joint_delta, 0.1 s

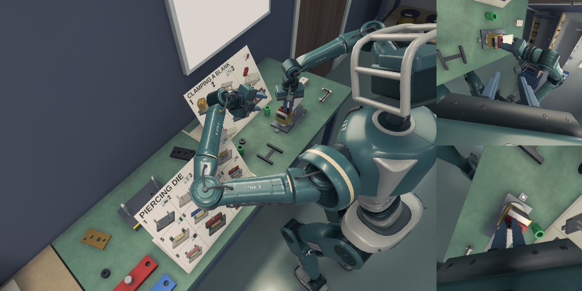R joints 107 21 -111 94 -75 75 99, 458 -60 930, -1 -1 -100, 51 86 -1, 12. L joints 92 63 -75 109 -46 65 -136, 421 128 1107, 1 -82 -57, 0 -57 82, 41. Torso joints 357. Base. Camera -170 618 1814, 57 -28 -77, -56 -82 -12

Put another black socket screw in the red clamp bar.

R500500500500500500500510 B500500500
